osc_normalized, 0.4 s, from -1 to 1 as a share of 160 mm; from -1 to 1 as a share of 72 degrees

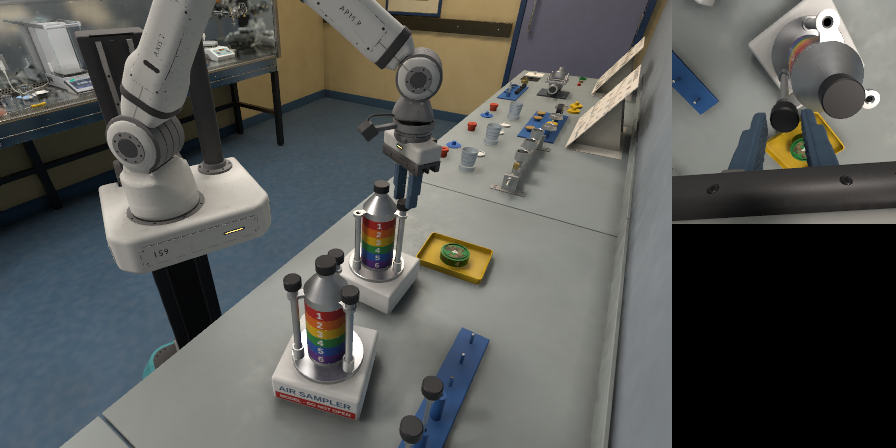R 416 388 247, 0 0 -100, -100 9 0, 30. Base. Camera 895 -47 613, -72 42 -56, 51 86 0

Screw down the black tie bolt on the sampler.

[0.001, 0.000, 0.026, 0.004, 0.001, 0.710, 0.46, 0.000, 0.000, 0.000]
